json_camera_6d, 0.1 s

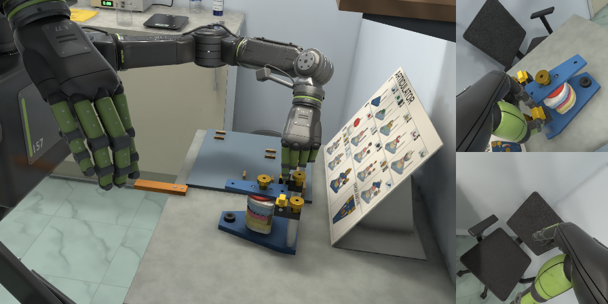R -146 -4 524, -7 87 49, 73 38 -57, 96, tips 15 -12 123, 21 106 124, 4 106 125, -13 107 122, -28 104 102. L 122 39 1000, -10 87 49, 22 -46 86, 6, tips 15 -32 124, 15 -61 126, 7 -45 63, -10 -42 56, -22 -41 51. Base. Camera 645, 7 -87 -49
{"right": {"position": [-0.146, -0.004, 0.524], "rotation": [0.683, -0.321, 0.656, 0.727, 0.382, -0.570], "gripper": 0.096, "thumb": [0.015, -0.012, 0.123], "index": [0.021, 0.106, 0.124], "middle": [0.004, 0.106, 0.125], "ring": [-0.013, 0.107, 0.122], "little": [-0.028, 0.104, 0.102]}, "left": {"position": [0.122, 0.039, 1.000], "rotation": [-0.972, -0.189, 0.142, 0.216, -0.460, 0.861], "gripper": 0.006, "thumb": [0.015, -0.032, 0.124], "index": [0.015, -0.061, 0.126], "middle": [0.007, -0.045, 0.063], "ring": [-0.010, -0.042, 0.056], "little": [-0.022, -0.041, 0.051]}, "base": [0.000, 0.000, 0.000]}

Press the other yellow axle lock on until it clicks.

{"right": {"position": [-0.146, -0.004, 0.524], "rotation": [0.683, -0.321, 0.656, 0.727, 0.381, -0.571], "gripper": 0.096, "thumb": [0.015, -0.012, 0.123], "index": [0.021, 0.106, 0.124], "middle": [0.004, 0.106, 0.125], "ring": [-0.013, 0.107, 0.122], "little": [-0.028, 0.104, 0.102]}, "left": {"position": [0.123, 0.039, 1.000], "rotation": [-0.972, -0.188, 0.142, 0.215, -0.460, 0.861], "gripper": 0.000, "thumb": [0.015, -0.033, 0.124], "index": [0.016, -0.059, 0.125], "middle": [0.007, -0.045, 0.063], "ring": [-0.010, -0.042, 0.056], "little": [-0.021, -0.040, 0.052]}, "base": [0.000, 0.000, 0.000]}
